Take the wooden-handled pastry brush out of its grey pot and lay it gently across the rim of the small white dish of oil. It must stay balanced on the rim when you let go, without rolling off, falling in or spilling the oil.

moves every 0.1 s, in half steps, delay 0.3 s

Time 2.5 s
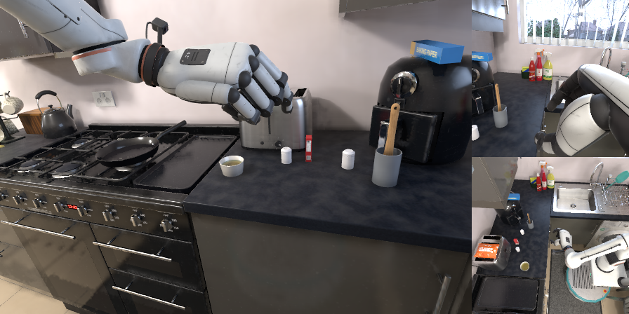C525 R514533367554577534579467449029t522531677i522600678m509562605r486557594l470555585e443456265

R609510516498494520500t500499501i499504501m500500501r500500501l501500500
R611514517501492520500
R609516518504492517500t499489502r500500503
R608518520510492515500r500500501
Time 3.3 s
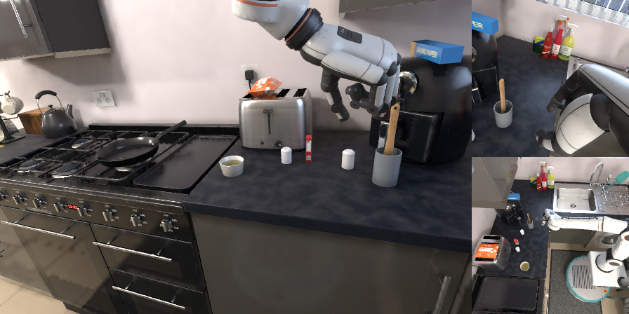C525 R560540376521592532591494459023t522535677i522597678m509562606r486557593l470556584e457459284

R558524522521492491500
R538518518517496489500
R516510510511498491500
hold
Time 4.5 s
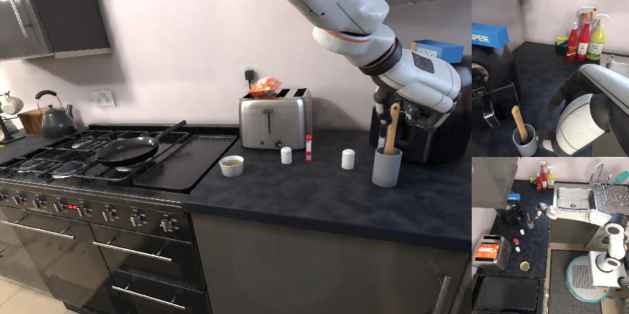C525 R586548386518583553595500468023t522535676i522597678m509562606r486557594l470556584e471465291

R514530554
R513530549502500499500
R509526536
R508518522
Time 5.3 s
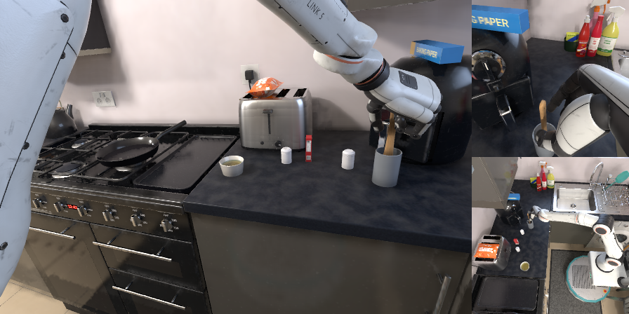C525 R591558401518583553595500468023t522535676i522597678m509562606r486557594l470556584e480473303

hold
hold
hold
R497496497
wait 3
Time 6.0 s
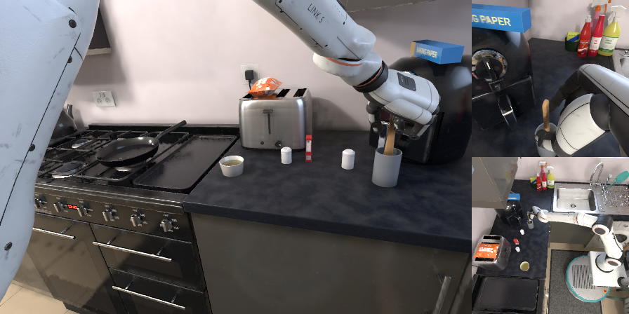C525 R591559402518582554595500468023t522535676i522597678m509562606r486557594l470556584e480473304

Rt500504500i500496499
Rt500506500i500494500
hold
Rt500504500i500496500
Rt500504500i500494500
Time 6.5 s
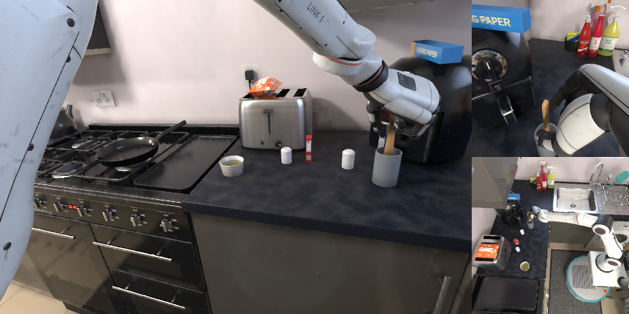C525 R591558402518582554595500468021t522537677i522596678m509562606r486557594l470556584e480473303

Ri500494500
Rt500504500i500494500
Rt499504500i500494500
Rt499504500i500494500
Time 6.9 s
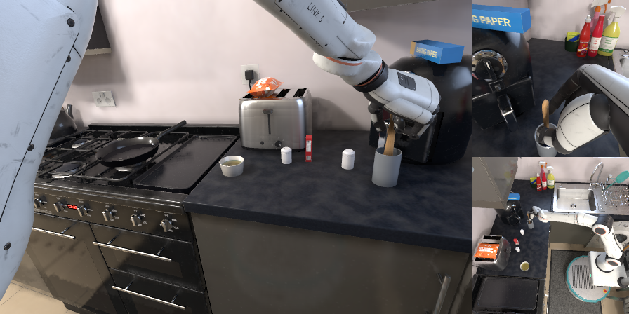C525 R591558402518582554595500468012t522543677i522589678m509562606r486557594l470556584e480473303

Rt500504500i501494500
Rt500499500i500498499
Rt501507498i502491497m500500498r500500499l500500499
Rt501515495i502485494m500499495r500500496l500500496
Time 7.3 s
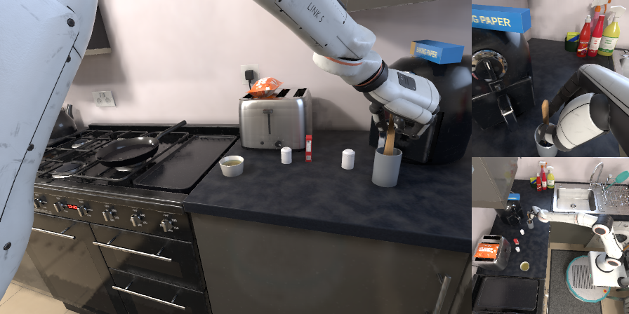C525 R591558402518582554595500468004t521546677i522583679m509562606r486557594l470556584e480473303

Rt502521493i503481493l501500496
Rm500500495r500500496l501501496
Rm500500495r500500496l501501496
Rr500500496
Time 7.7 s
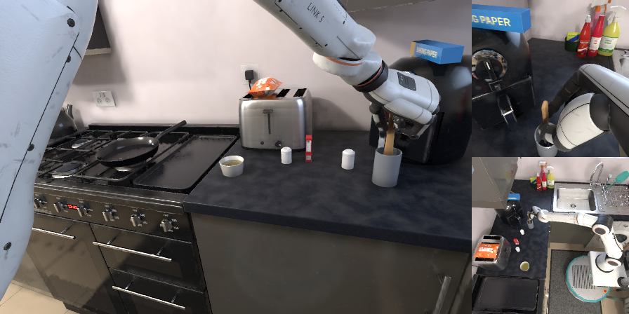C525 R591558402518582554595500468002t521547676i523580678m509562603r486557591l470556582e480473303

Rm500500496r500501496l500501497
Rm500500496r500501496l500501497
R499492498
R497474497m500500496r499501496l500501497
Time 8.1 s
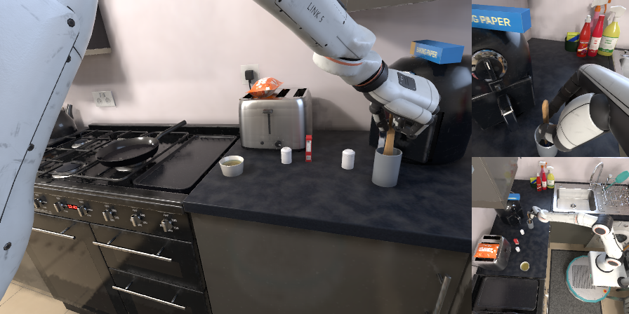C525 R591558402518582554595500468001t521548676i523580678m509562597r486557586l470557577e480473303

R499452496m500500496
R500434497
R497422500m500501497r500502498l500501499
R491410502497498500500
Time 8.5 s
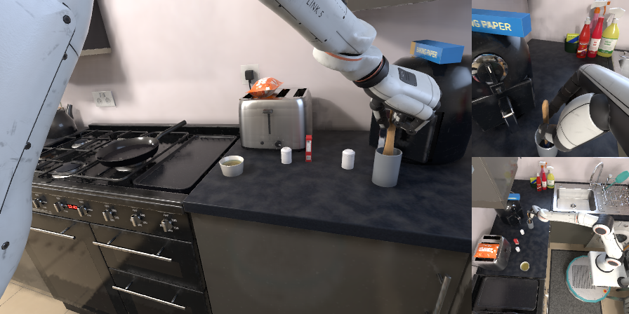C525 R591555402518582554595500468002t521548676i523580678m509562593r486558582l469558574e479473303

R481410505492494496500
R459434513480484488500
R438468523469474482500
R422488531465468477500
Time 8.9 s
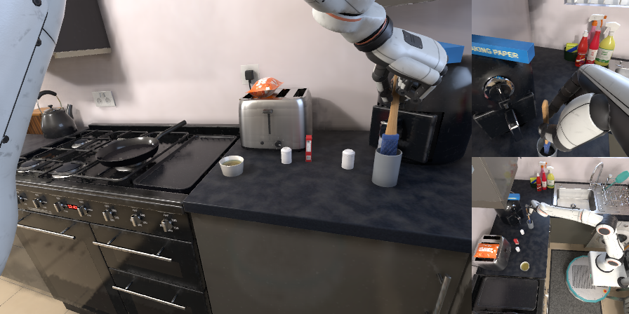C525 R590537402518583553595499469002t521548676i523580678m509563590r486560580l469559573e477470300

R415500532464468478500
R406508534465468480500
R402516535466468481500
R396522537466468481500
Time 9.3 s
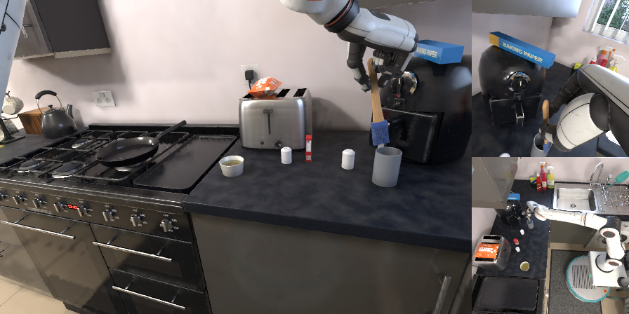C525 R576531407522591536598480491002t521548676i523580678m509563589r486560580l469559573e470467300

R396526537468472480500
R393530537469472482500
R395532536470472483500
R398534533472474485500
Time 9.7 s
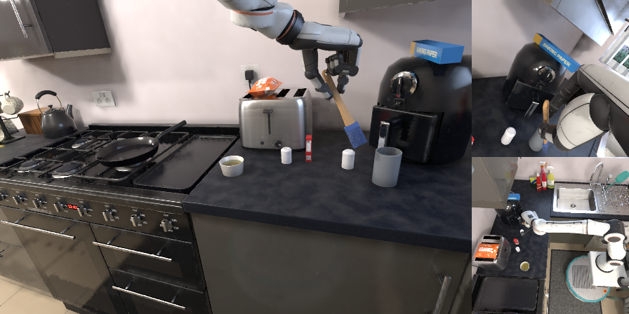C525 R555536414530594517592467521002t521548676i523580678m509563589r486560580l469559573e462465300

R396538535471476487500
R399538535473476486500
R398542533473476486500
R399544532473476486500
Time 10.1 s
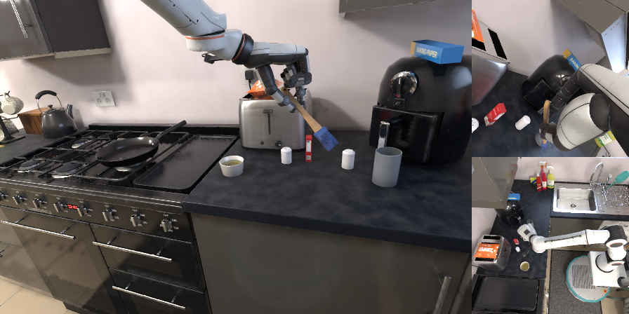C525 R533543421541591503580462546002t521548676i523580678m509563589r486560580l469559573e456466304

R401546531472476485500
R402548529472474485500t503519494m500501499r499501499
R403552531472474485500
R403554531472474485500
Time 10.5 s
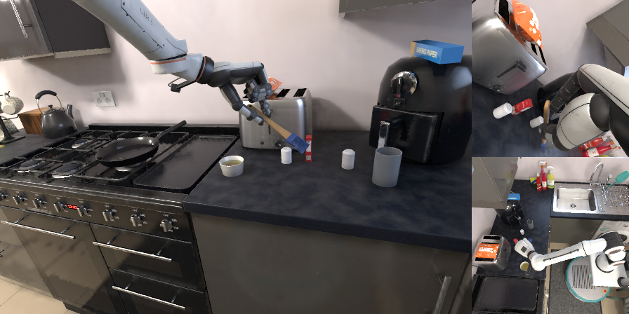C525 R511552428552585492566466567002t521548676i523580678m509563589r486560580l469559573e449468310

R405558530470474483500
R410560526467472483500
R420560523467470483500
R434556518472472485500
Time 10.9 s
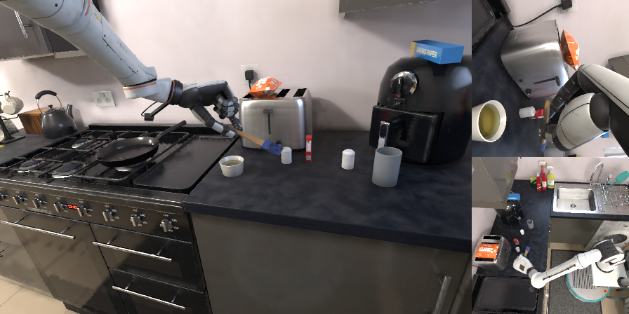C525 R493561434563577486549474583003t522548676i523580678m509564589r485561579l469560572e442474319

R452548511476476486500
R471534506481482490500
R483522504488488495500
R494510499496494498500
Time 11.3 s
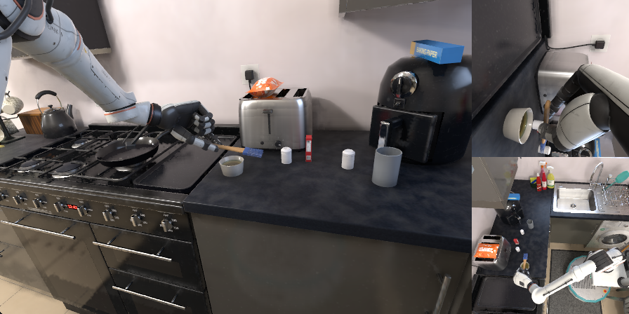C525 R474575440577561484525493596003t522548676i523580678m509564589r485561579l469560572e434482328

R500500497500498500500
hold
hold
hold
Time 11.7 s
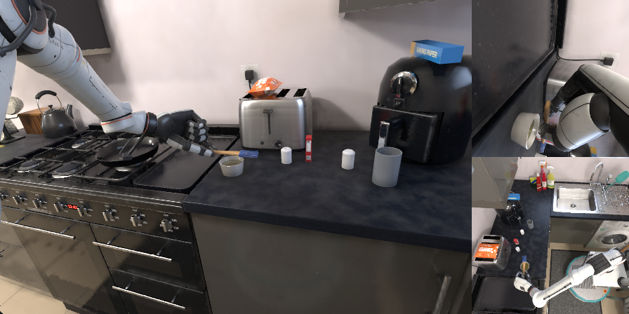C525 R471579441581556485518500598003t522548676i523580678m509564589r485561579l469560572e432486331

hold
hold
R503498497
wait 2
R502500496
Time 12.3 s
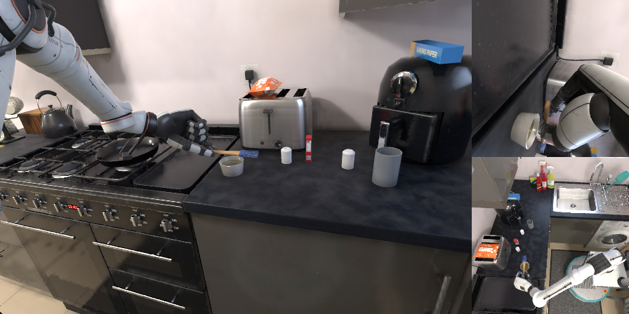C525 R471579441581557485518500598003t522548676i523580678m509564589r485561579l469560572e432485331

R502506496
R502512496
R502518496
R502520496
R502518496
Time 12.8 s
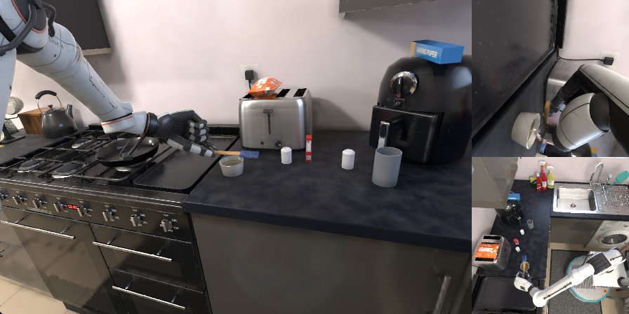C525 R471580441581557485518500598003t522548676i523580678m509564589r485561579l469560572e432486331

R502514496
R502510496
R500506497
hold
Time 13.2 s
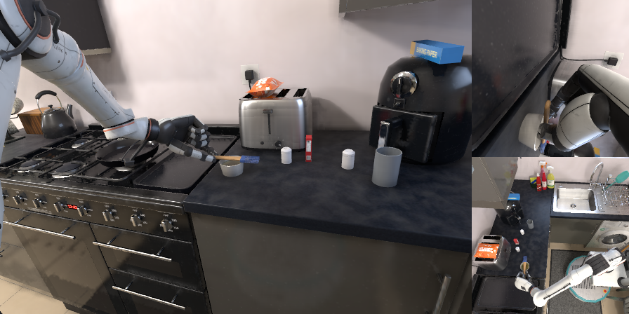C525 R471584441581557485518500598003t522548676i523580678m509564589r485561579l469560572e432487332

hold
hold
Rt502510497i502491497
Rt500501500i500499500
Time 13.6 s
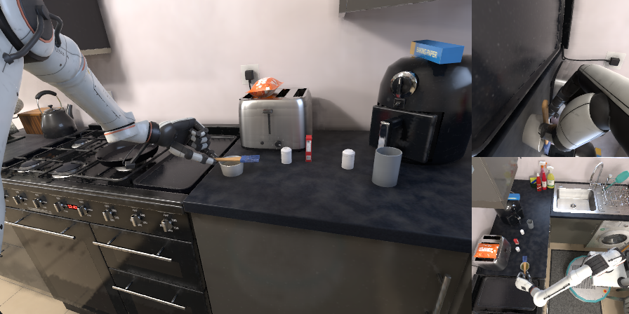C525 R471586441581557485518500598003t522548676i523580678m509564589r485561579l469560572e432488333

Rt500499500i500501500
Rt500498500i500501500
Rt500498500i500502500
Rt500498500i499503500
Rt500492500i498512499m500498506r500498505l501497503
Rt500491500m500499506l500498504
Rt500494500i499509500m500498511r500498510l501497508
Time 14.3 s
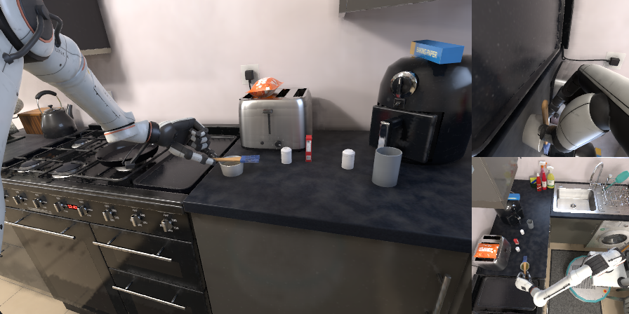C525 R471586441581557485518500598007t522545676i523583678m509564589r485561579l469560572e432488333

Rt500499500m500500507r500499507l501500505
R502490499t500497500i500505500m499501506r500500505l501500503
R500474497t500491500i500509500m499500503r500500503l501500502
R497452497t500485500i500514500m500500503r500500503l500500502
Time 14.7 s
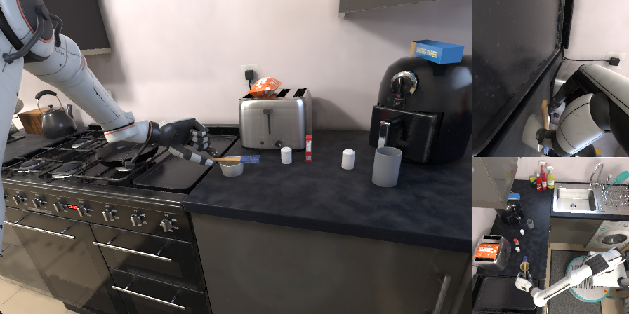C525 R471586441581557485518500598020t521537676i521594678m509563595r485558585l469557577e432488333

R492432499t500483500i500517500m500500503l500500502
R481418503t500485500i500514500m500500503r500500502l500500502
R471410503r500499502
R469418503m500499502
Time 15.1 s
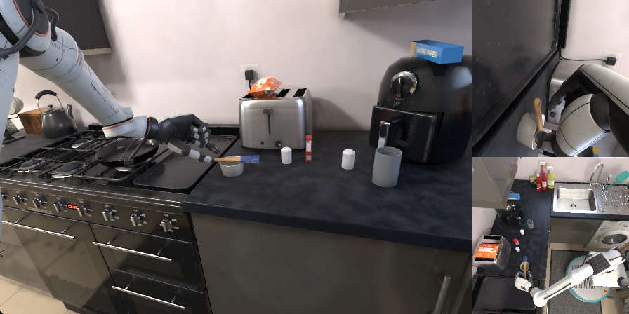C525 R471581441581556485518500598032t521530676i521604678m509562602r486558591l469556581e432486331

R470432504l501499501
R474450503
R480466501l501499501
R489480499
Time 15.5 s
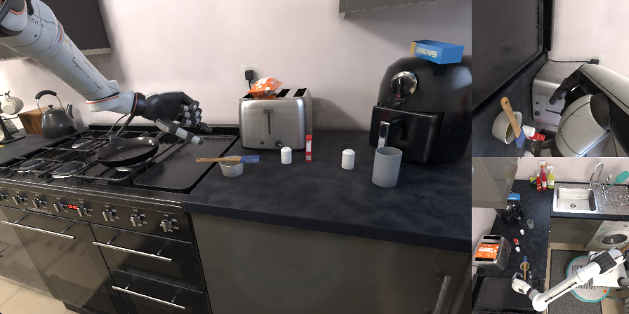C525 R465563442581557486517500598053t521515676i521617678m509562605r486557594l469556583e431481326

R496492498
hold
hold
hold
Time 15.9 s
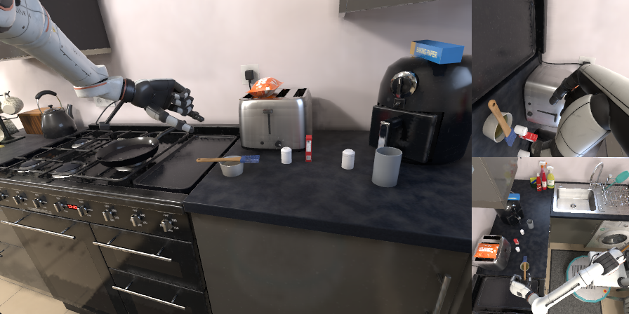C525 R461555443581557485518500598054t521514676i521618678m509561606r486557594l470555584e429480324

hold
hold
hold
hold
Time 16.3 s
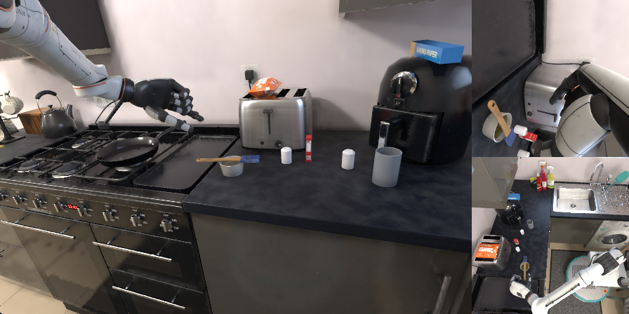C525 R460555443581557485518500598054t521514676i521618678m509561606r486557594l470555584e429480325

hold
hold
hold
hold
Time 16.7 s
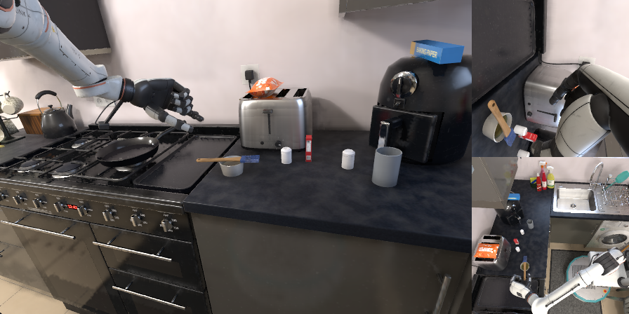C525 R460555443581557485518500598054t521514676i521618678m509561606r486557594l470555584e429480325

done
